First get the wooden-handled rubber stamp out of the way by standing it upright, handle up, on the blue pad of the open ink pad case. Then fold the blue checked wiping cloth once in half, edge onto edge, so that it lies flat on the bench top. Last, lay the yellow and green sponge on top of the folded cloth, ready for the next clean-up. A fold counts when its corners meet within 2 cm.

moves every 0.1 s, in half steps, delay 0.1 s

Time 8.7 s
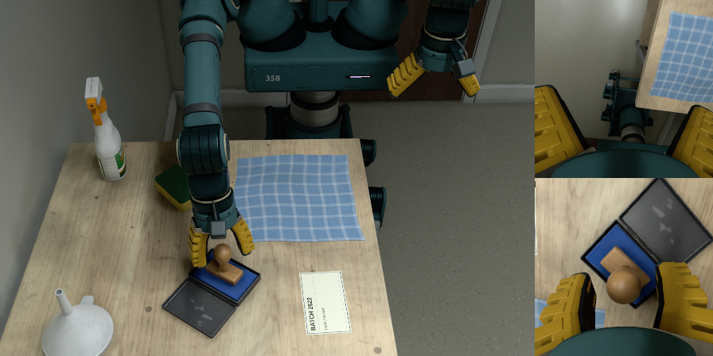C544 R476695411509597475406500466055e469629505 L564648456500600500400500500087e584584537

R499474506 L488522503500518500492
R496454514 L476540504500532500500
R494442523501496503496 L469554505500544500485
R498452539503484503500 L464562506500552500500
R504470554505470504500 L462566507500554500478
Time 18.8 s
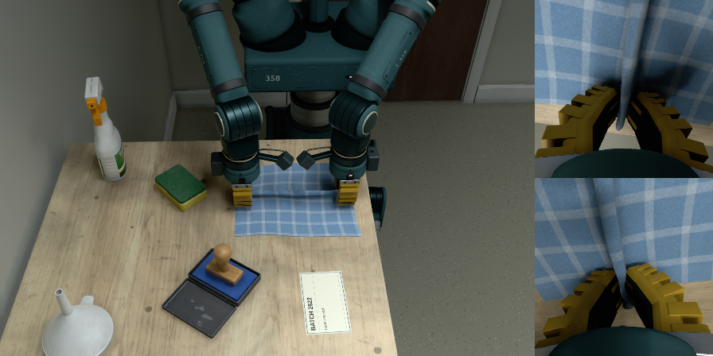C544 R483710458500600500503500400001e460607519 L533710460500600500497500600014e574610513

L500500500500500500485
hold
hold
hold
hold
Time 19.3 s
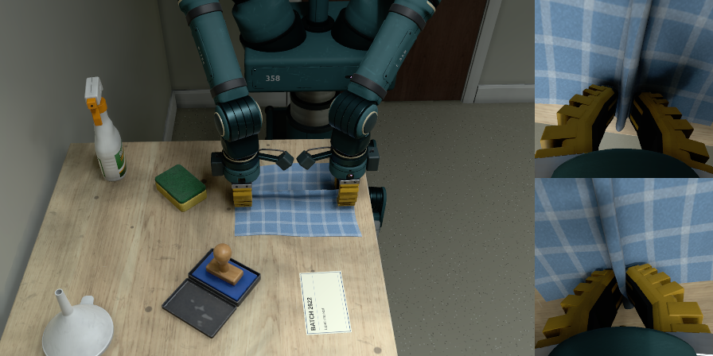C544 R483710458500600500503500400001e460607519 L533710460500600500497500600013e574610513

hold
hold
hold
hold
hold
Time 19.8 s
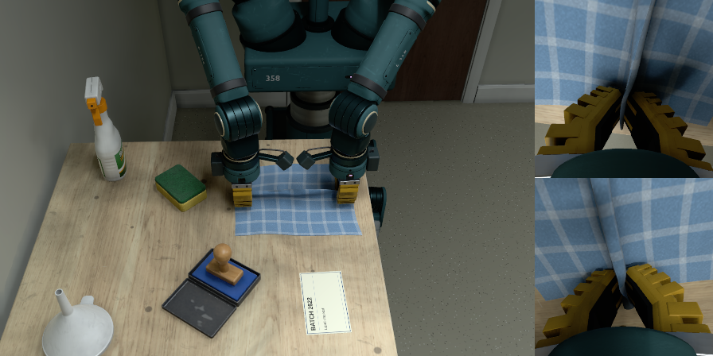C544 R483710458500600500503500400001e460607519 L533710460500600500497500600001e574610513

hold
hold
hold
hold
hold
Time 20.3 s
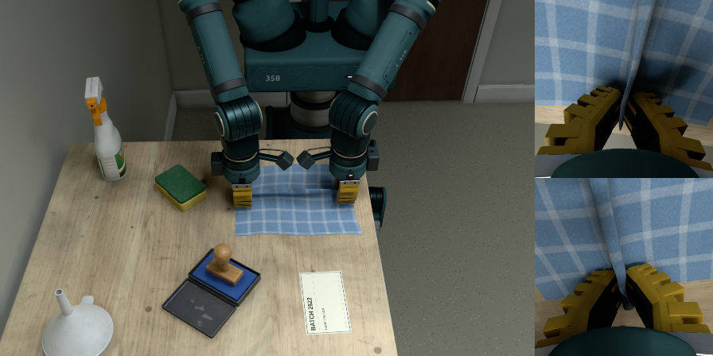C544 R483710458500600500503500400001e460607519 L533710460500600500497500600001e574610513

hold
hold
hold
hold
hold
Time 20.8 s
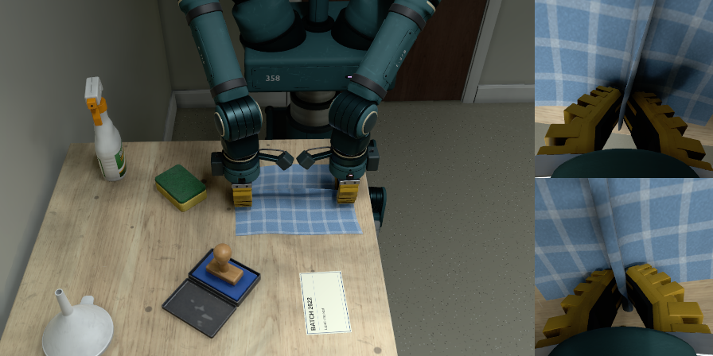C544 R483710458500600500503500400001e460607519 L533710460500600500497500600001e574610513

hold
hold
hold
hold
hold
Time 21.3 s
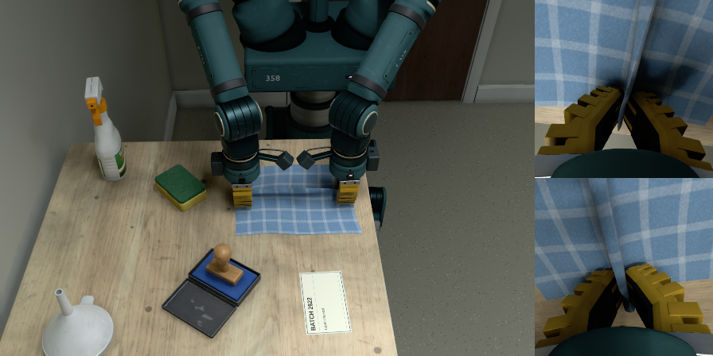C544 R483710458500600500503500400001e460606519 L533710460500600500497500600001e574610513

hold
hold
hold
hold
hold
hold
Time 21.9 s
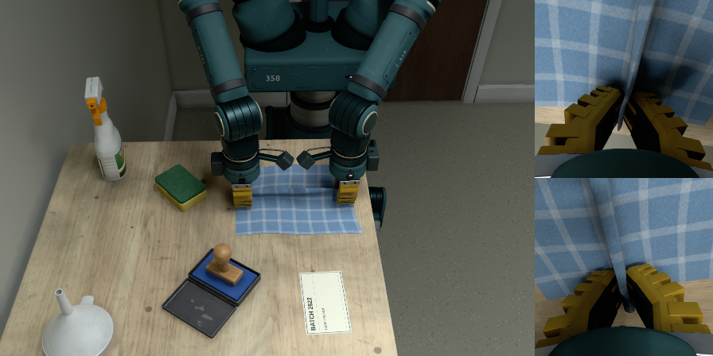C544 R483710458500600500503500400001e460607519 L533710460500600500497500600001e574610513

hold
hold
hold
hold
hold
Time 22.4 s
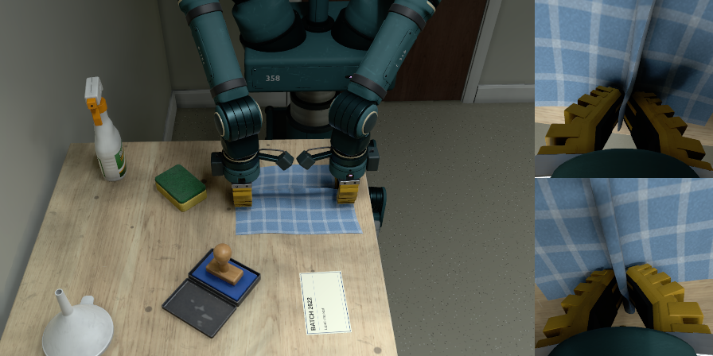C544 R483710458500600500503500400001e460607519 L533710460500600500497500600001e574610513

hold
hold
hold
hold
hold
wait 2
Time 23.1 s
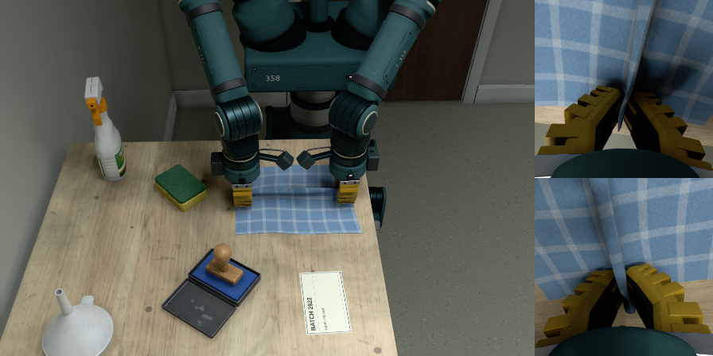C544 R483710458500600500503500400001e460607519 L533710460500600500497500600001e574610513

hold
hold
hold
hold
hold
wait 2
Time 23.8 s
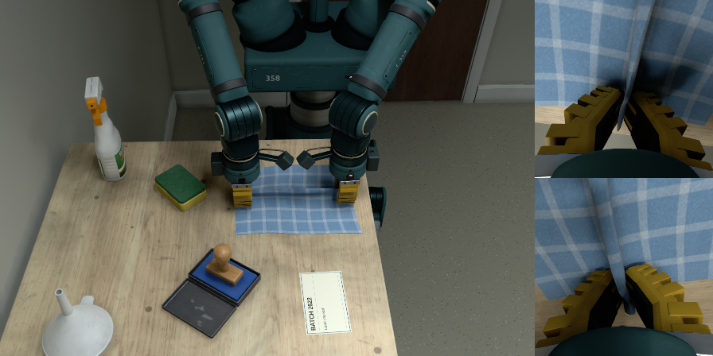C544 R483710458500600500503500400001e460607519 L533710460500600500497500600001e574610513

hold
hold
hold
hold
hold
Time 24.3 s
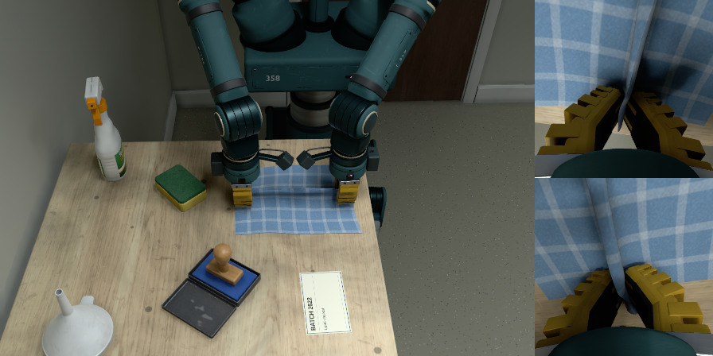C544 R483710458500600500503500400001e460607519 L533710460500600500497500600001e574610513

hold
hold
hold
hold
hold
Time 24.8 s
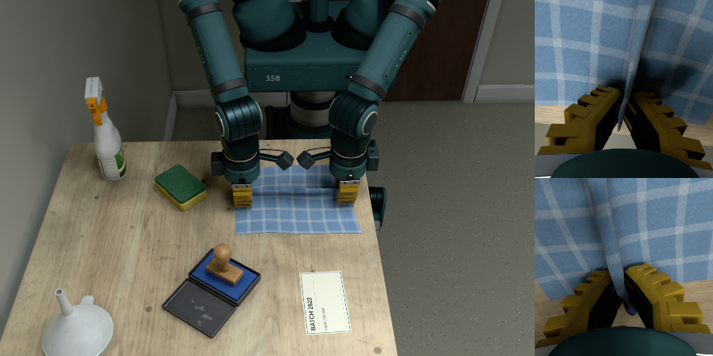C544 R483710458500600500503500400001e460606519 L533710460500600500497500600001e574610513

hold
hold
hold
hold
R502494496 L501492498
R503488495 L500486496
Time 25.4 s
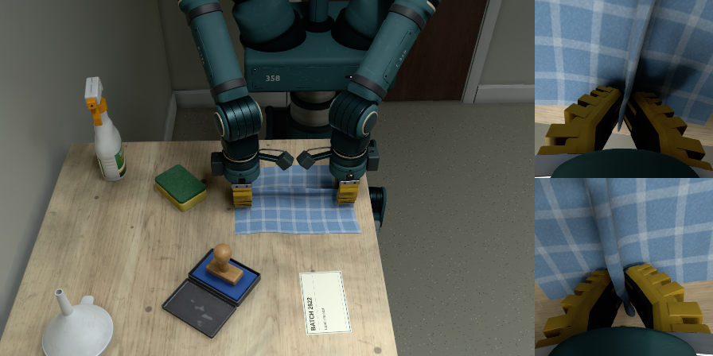C544 R483710458500600500503500400001e460607519 L533710460500600500497500600001e574610513

R501482494 L499480493
R499476493 L498474490
R500458487 L500458487
R502442481 L499442482
R502432477 L501432478
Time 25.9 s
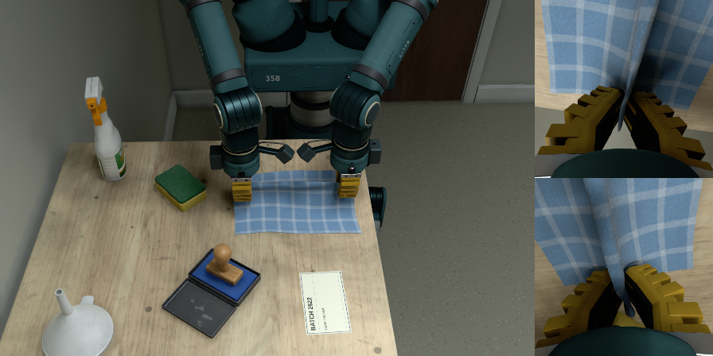C544 R483702456500600500503500400001e460605520 L533702457500600500497500600001e575608514

R500430476 L500428476
R499432478 L499432478
R500438480 L500438480
R500452485 L501452483
R501470489 L501472489
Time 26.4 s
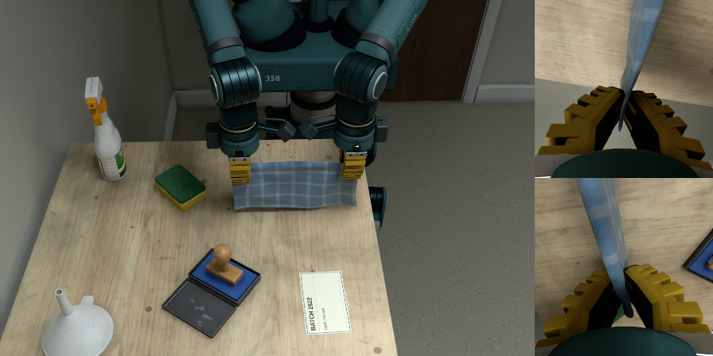C544 R483684450500600500503500400001e461600523 L533684452500600499497501600001e576603517

R501486494 L500488496
L501496498
hold
L500500500
hold
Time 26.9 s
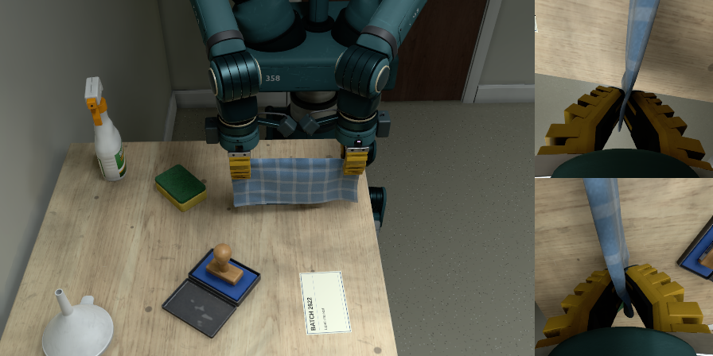C544 R483682449500600500503500400001e461600523 L533682451500600500497500600001e576603518

hold
hold
hold
hold
hold
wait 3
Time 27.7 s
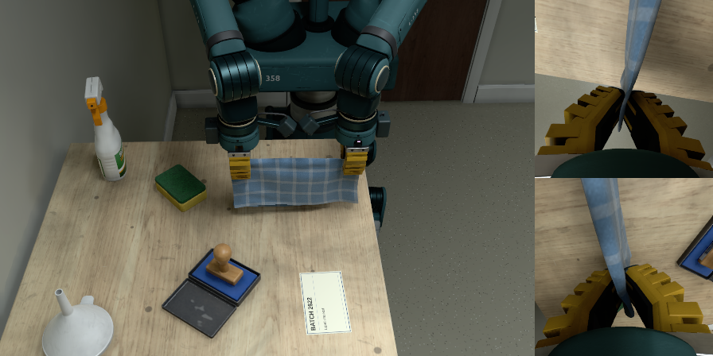C544 R483682449500600500503500400001e461600523 L533682451500600500497500600001e575603518

hold
hold
hold
hold
hold
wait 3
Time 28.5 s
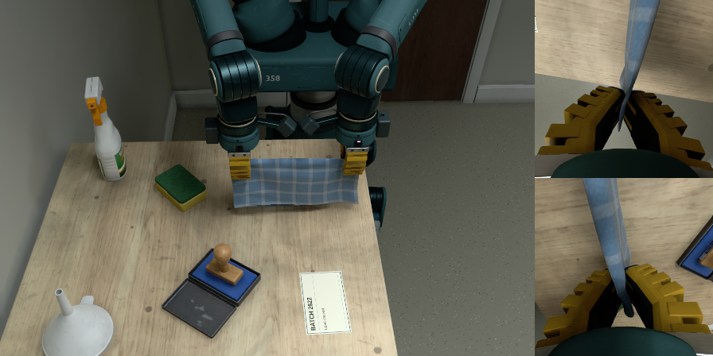C544 R483682449500600500503500400001e461600523 L533682451500600500497500600001e575603518

hold
hold
hold
hold
hold
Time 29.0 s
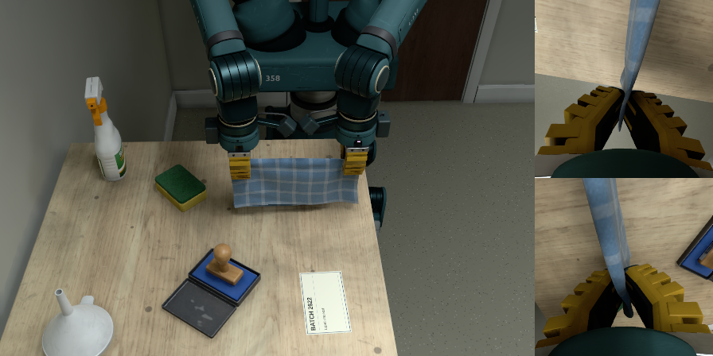C544 R483682449500600500503500400001e461600523 L533682451500600500497500600001e575603518

hold
hold
hold
hold
hold
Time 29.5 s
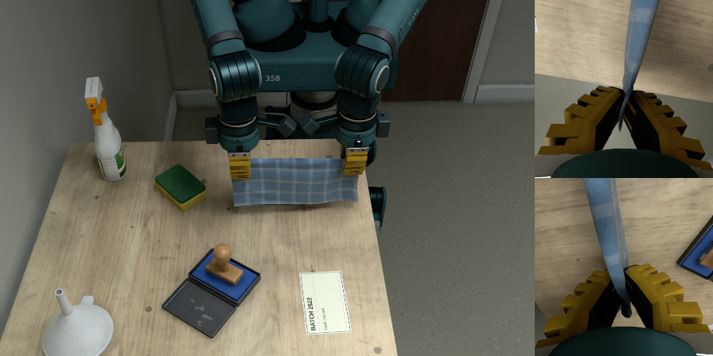C544 R483682449500600500503500400001e461600523 L533682451500600500497500600001e575603518

hold
hold
hold
hold
hold
hold
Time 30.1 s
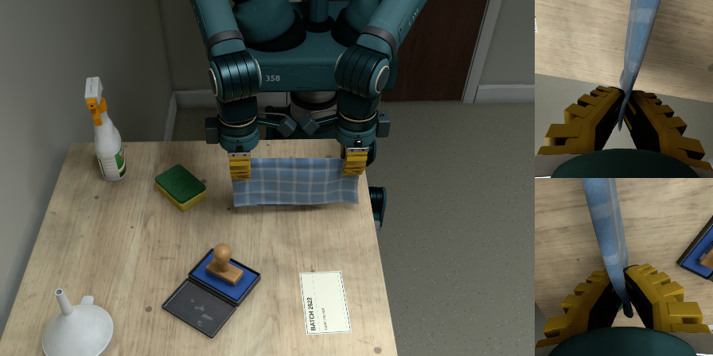C544 R483682449500600500503500400001e461600523 L533682451500600500497500600001e575603518

R498506508 L498506508
R499514517 L498514519
R498526534 L500526533
R499534546 L500534544
R499542555 L500542553
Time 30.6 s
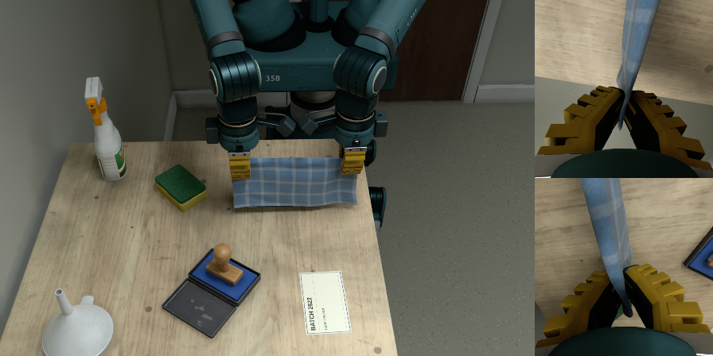C544 R483685453500600500503500400001e460599525 L533685454500600500497500600001e576601519

R499544555 L498546556
R498548556 L498546556
R497546554 L497544554
R498546556 L498546556
R499544555 L499546555
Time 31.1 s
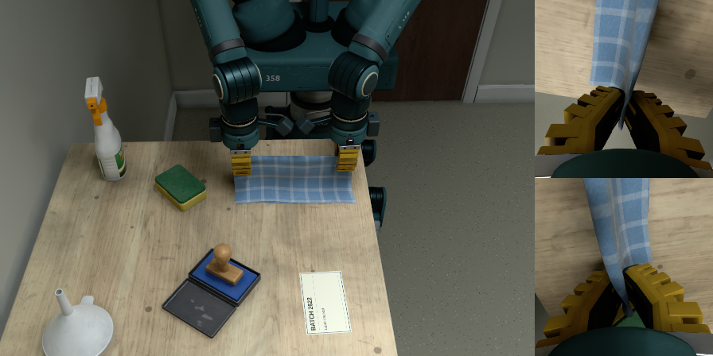C544 R482697467500600500503500400001e458595529 L533697469500600499497501600001e577598521

R498542552 L498542552
R498536547 L498536547
R496530542 L500530542
R497522536 L501522536
R499516526 L502516525
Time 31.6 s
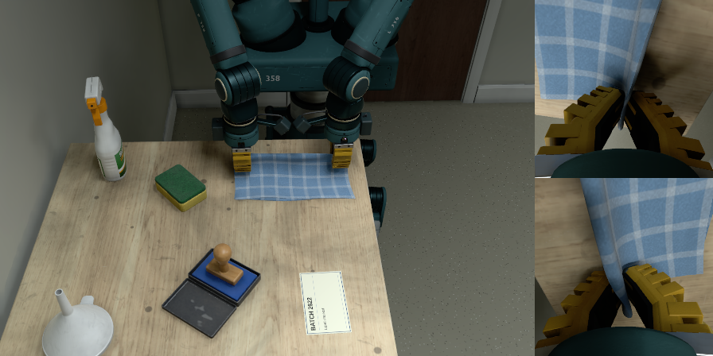C544 R482707481500600500503500400001e458594530 L532707482500600499497501600001e574597522

R500510515 L500508515
R499504506 L501504507
hold
L500500500
R500500500
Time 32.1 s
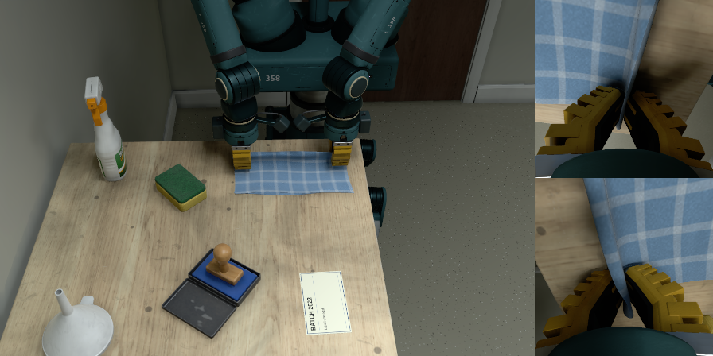C544 R482710484500600500503500400001e458594530 L532710486500600500497500600001e574596523

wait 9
R500500500500500500540 L500500500500500500540
hold
hold
hold
hold
hold
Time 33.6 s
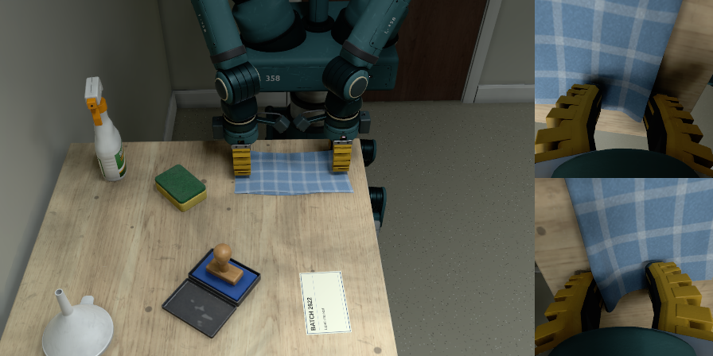C544 R482710485500600500503500400041e458594530 L532710486500600500497500600042e573596523

hold
hold
R500490500 L500488500
R496476498500502500506 L502474501500500500504
R490456493500512500500 L509454500
R478442486500522500519 L519438502502500501516
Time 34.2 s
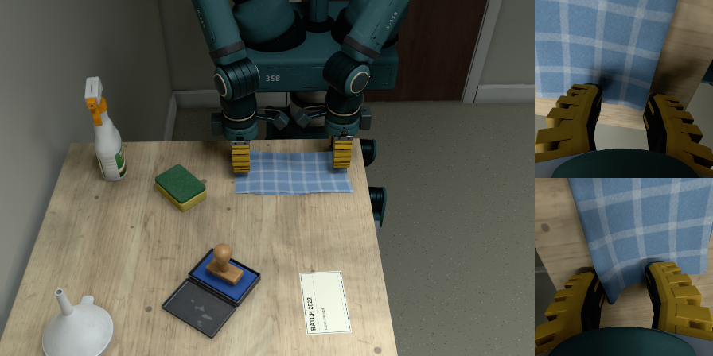C544 R481704484500600500499500400042e457591533 L533704486500600499497501600042e576594526

R463442476500534500500 L532428502
R451452469500546500528 L543424502500500500514
R442472463500554500500 L550426501
R440490459500556500510 L550428501501500498511
R436498457500556500500 L551428499
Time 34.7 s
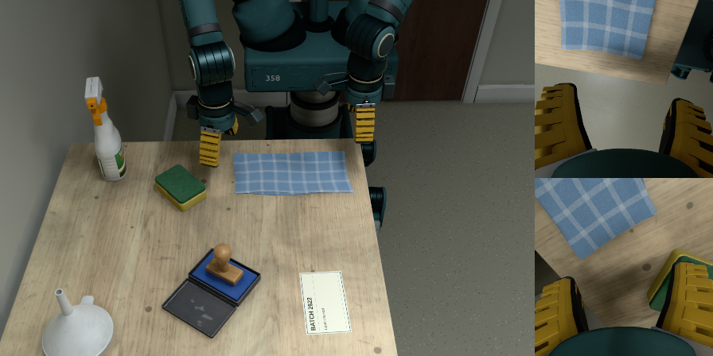C544 R468694475500600500459500409082e454589537 L544684487500600499497501600082e588584538

R436500457500554500504 L547434499500500500505
R439500461500546500500 L535450501
R448502465500536500500 L522470501
R458502472499524502500 L509486500
R471500482499514502500
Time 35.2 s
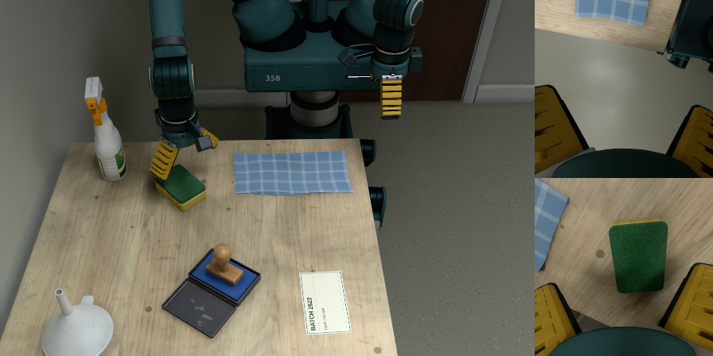C544 R454694466500600500428500430087e452594534 L552673487500600499497501600087e593580546

R486498491500506500500
L502500501
hold
hold
R502514501
R500528500
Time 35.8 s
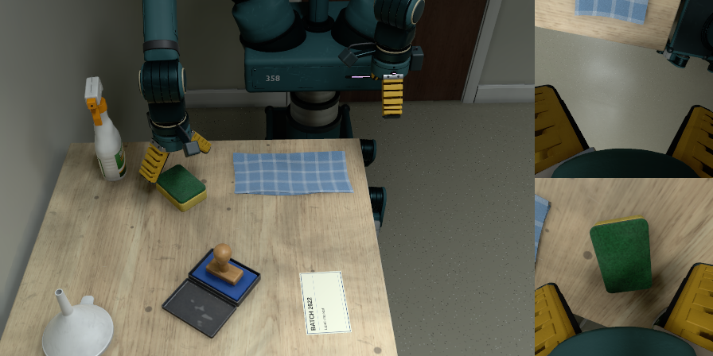C544 R451694464500600500425500433087e451596532 L553673487500600499497501600087e593580547

R500544500
R500552500
R500552500
R500544500
R500530500
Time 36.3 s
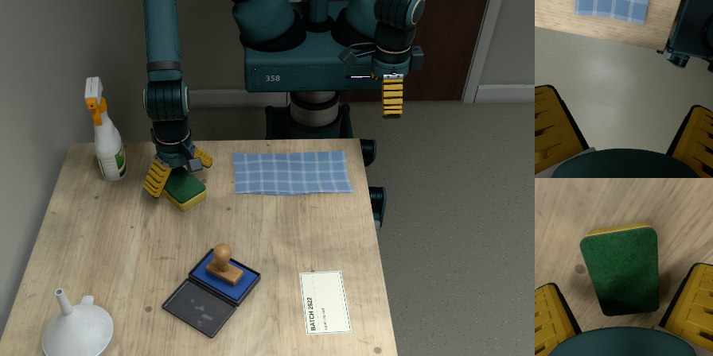C544 R451705464500600500426500433087e451600527 L553673487500600499497501600087e593580547

R500520500
R500510500
hold
hold
R500498500500500500460
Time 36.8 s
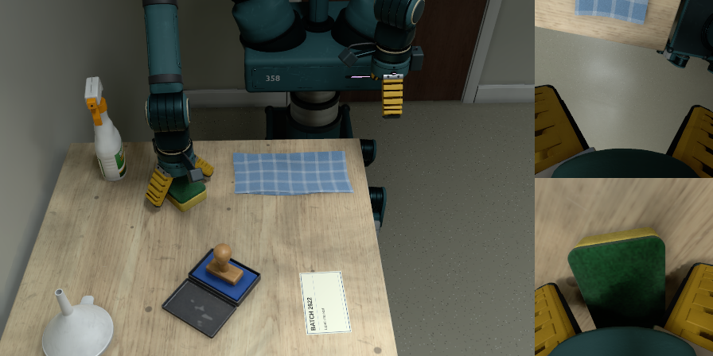C544 R451710464500600500426500433087e451603525 L553673487500600499497501600087e593580547

hold
hold
hold
hold
hold
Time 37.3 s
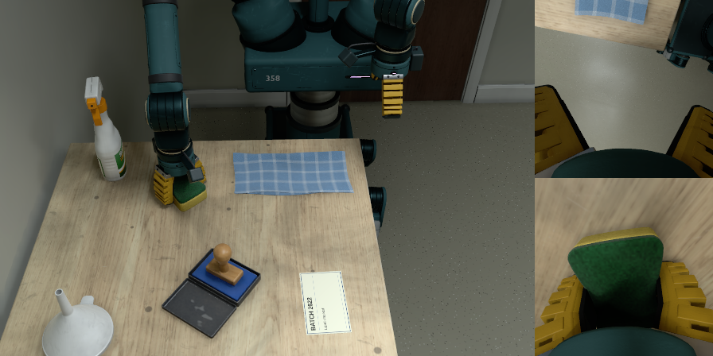C544 R451710464500600500425500433051e451603525 L553673487500600499497501600087e593580547

hold
hold
R502490501500502500495
R506478501500504500500
R514460502500508500500
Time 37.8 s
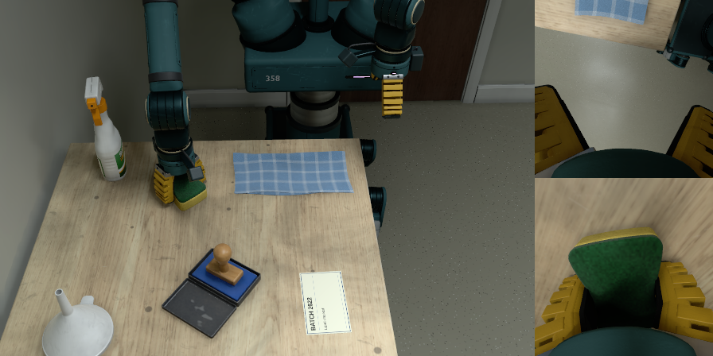C544 R451709465500600500425500434050e451602526 L552673487500600500497500600087e593580547

R526450505500512500500
R546460510500520500500
R569474517500528500500
R586490520500532500500
R592496520500534500500
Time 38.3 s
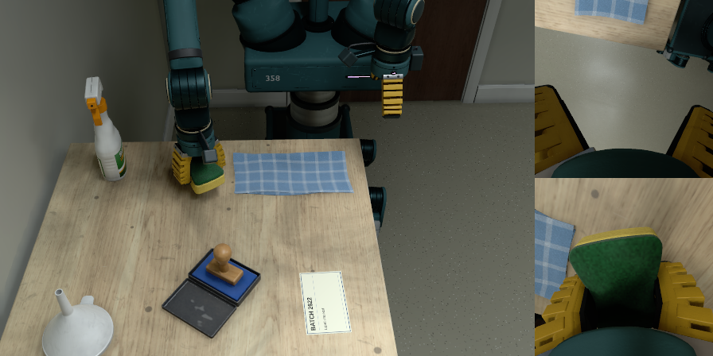C544 R464699467500600500414500449049e457595530 L553673487500600500497500600087e593580547

R596500522500536500500
R597500523500536500500
R597500523500536500500
R597500523503536499500
R592506520501532498500
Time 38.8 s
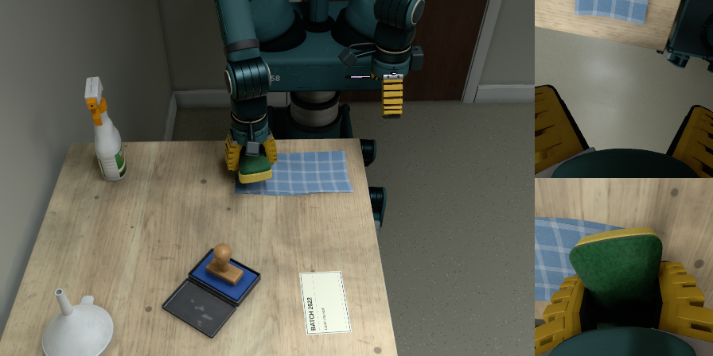C544 R490699473500600500402500480049e472590530 L553673487500600500497500600087e593580547

R578514518500526500500
R558524513500518500500
R540534509
R522538506500504500500
R513534501 L498500499
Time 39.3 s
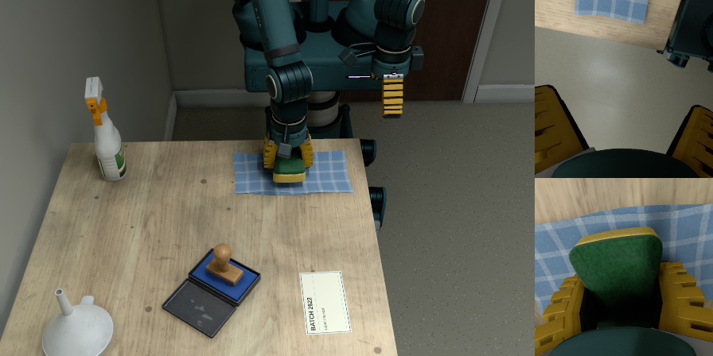C544 R506705477500600500400500497049e485591528 L553673487500600499497501600087e593580547

R504522500
R500512500
R499506502
hold
R500502500
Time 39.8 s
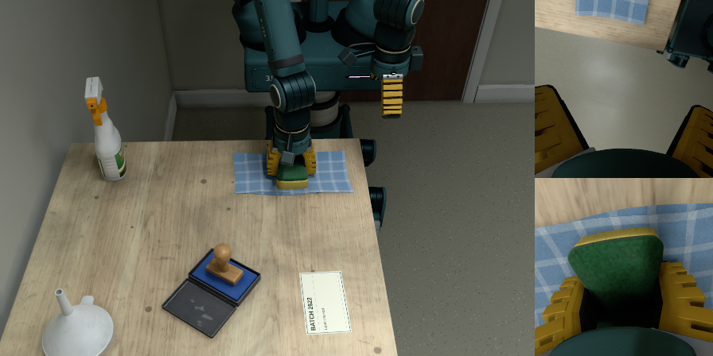C544 R507710477500600500400500498049e488594525 L552673487500600499497501600087e593580547

hold
hold
hold
R500500500500500500529
hold
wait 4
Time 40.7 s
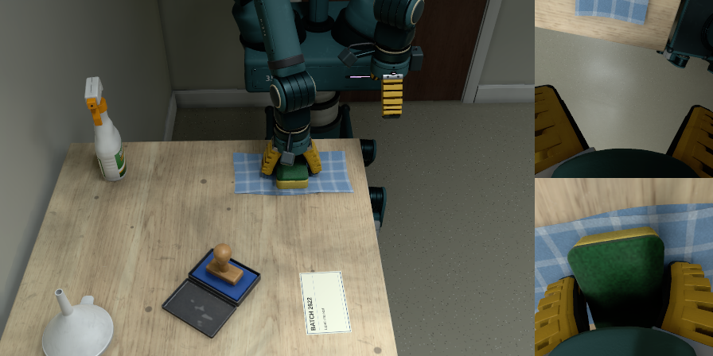C544 R507710477500600500400500497077e488594525 L552673487500600500497500600087e593580547

hold
hold
R500494500
R500484500
R498464499
R497444501
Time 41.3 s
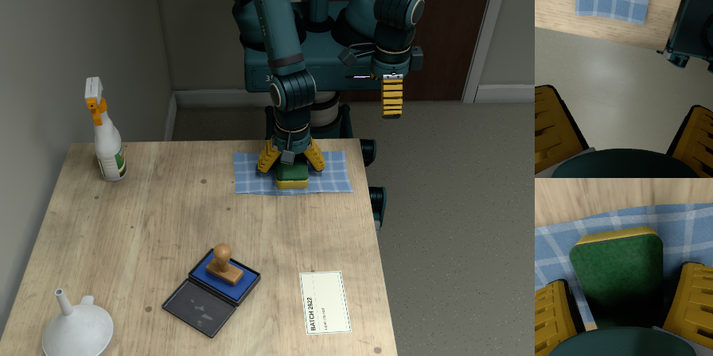C544 R507708477500600500400500498079e487593526 L552673487500600500497500600087e593580547

R489430499
R476422500
R459420499500500500504
R446420497
R440420497500500500507
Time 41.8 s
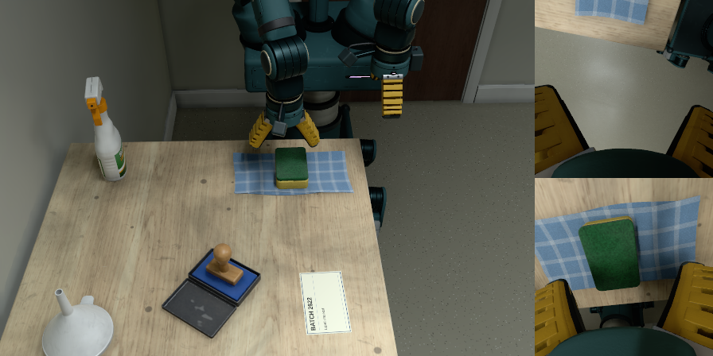C544 R502690477500600500400500497079e480584536 L552673487500600500497500600087e593580547

R439424498
R450436499502500501508
R463454499
R481476498
R492490498
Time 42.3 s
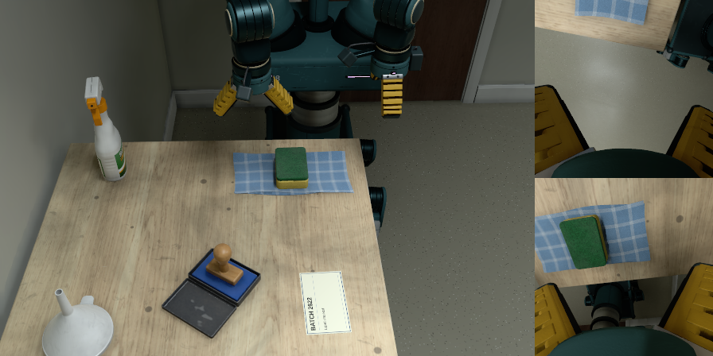C544 R487671477500600500400500497087e470578547 L552673487500600499497501600087e593580547

hold
hold
hold
hold
hold
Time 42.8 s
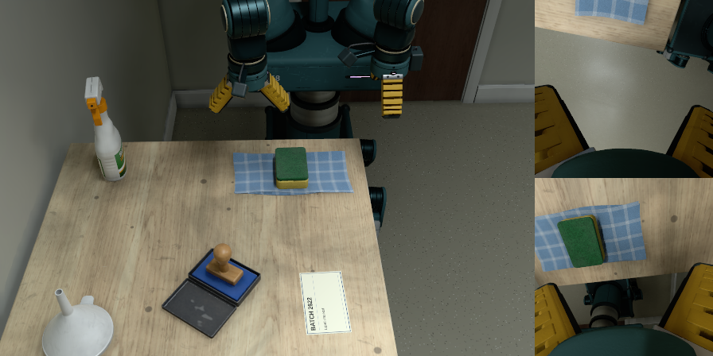C544 R487670477500600500400500497087e470578547 L552673487500600499497500600087e593580547

hold
hold
hold
hold
hold
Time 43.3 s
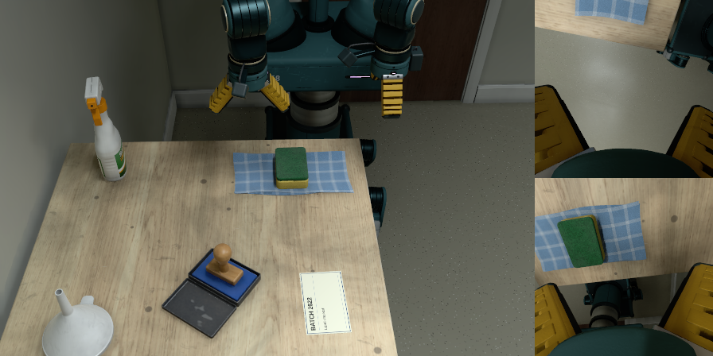C544 R487670477500600500400500497087e470578547 L552673487500600499497501600087e593580547

done
